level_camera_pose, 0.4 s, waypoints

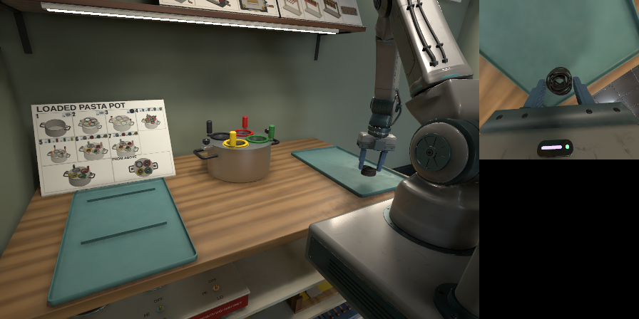R 479 357 828, 0 100 0, 98 0 -22, 50. Base. Camera 1308, 1 38 93, 100 -2 0
R620589457500600500598500478050 B500500500

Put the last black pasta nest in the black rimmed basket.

R585575458500600499600500503040
